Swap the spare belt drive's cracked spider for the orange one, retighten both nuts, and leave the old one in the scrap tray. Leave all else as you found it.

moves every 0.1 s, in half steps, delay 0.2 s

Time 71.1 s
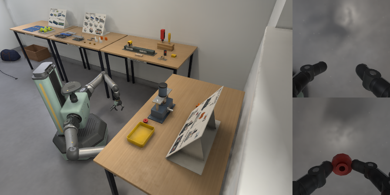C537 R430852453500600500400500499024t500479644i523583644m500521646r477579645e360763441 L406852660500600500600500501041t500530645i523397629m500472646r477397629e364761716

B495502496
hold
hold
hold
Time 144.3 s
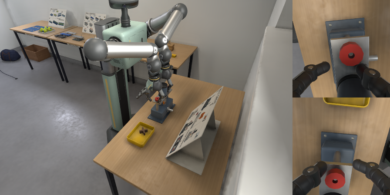C537 R511662460501600501407500536034t500473645i523602629m500524647r477602630e448567432 L528663492501600501576500435034t500528645i523400631m500476647r477398630e551560558

R515498567 L533494560m500503499
R459500527m500491498r500501500 L469496540m500511498
R427500466m500497499 L422500493m500504499
R435498427m500499500 L415502457m500501500
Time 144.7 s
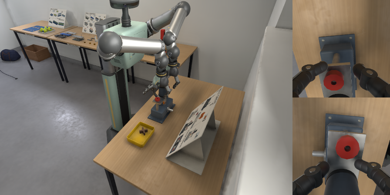C537 R516662472499600499407500536033t500474645i523602629m500525647r477603629e456565435 L535662502499600500576500435033t500526645i523400631m500475647r477398629e557558567

R482498434e470508491 L460502446t500497499
R535498478t500508499r500501499 L521502468t500490498
R569498535r500502498 L572496511
R567502577t500501500 L583496552t500498500
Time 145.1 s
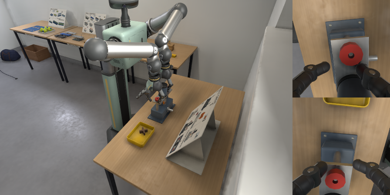C537 R512662460501600501407501536034t500473645i523602629m500524646r477601631e448567432 L528662492501600501576500435034t500528645i523400631m500476647r477398629e552560559

R515500567 L535496558e524488540
R458498525m500491498 L468498536m500508498e500488513
R425496467m500497499 L419500492m500502499
R434494430e414518477 L412500454
